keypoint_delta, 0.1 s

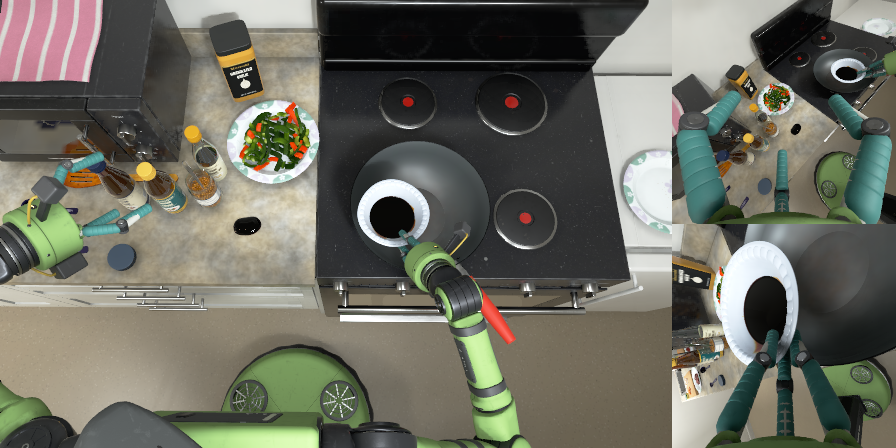R 141 961 268, -27 72 64, 94 34 1, 15. L -313 636 251, 55 50 67, 83 -26 -49, 102. Camera 1121, -1 95 30, 100 1 0

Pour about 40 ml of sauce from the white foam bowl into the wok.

R550500506521520488509513484 L500500500500500500500500500
